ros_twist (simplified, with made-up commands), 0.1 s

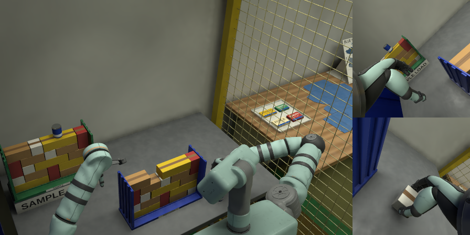R 481 -281 45, 4 15 -99, 96 -28 -1, 45, tips 13 9 104, 18 67 105, 3 67 105. L 499 258 276, 0 -8 -100, -100 1 0, 62, tips 13 -2 105, 18 -76 106, 3 -76 105. Base. Camera -393 556 1188, 67 -46 -58, -53 -84 5

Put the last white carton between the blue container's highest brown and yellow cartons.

right_twist: {linear: {x: -0.003, y: 0.014, z: 0.221}, angular: {x: -0.02, y: -0.04, z: 0.04}}
right_gripper: {position: 0.030}
right_thumb: {thumb_x: 0.000, thumb_y: 0.000, thumb_z: 0.000}
right_index: {index_x: 0.000, index_y: 0.000, index_z: 0.000}
right_middle: {middle_x: 0.000, middle_y: 0.000, middle_z: 0.000}
left_twist: {linear: {x: -0.003, y: 0.000, z: 0.002}, angular: {x: 0.00, y: 0.00, z: 0.00}}
left_gripper: {position: 0.062}
left_thumb: {thumb_x: 0.000, thumb_y: 0.000, thumb_z: 0.000}
left_index: {index_x: 0.000, index_y: 0.000, index_z: 0.000}
left_middle: {middle_x: 0.000, middle_y: 0.000, middle_z: 0.000}
cmd_vel: {linear: {x: 0.000, y: 0.000}, angular: {z: 0.00}}
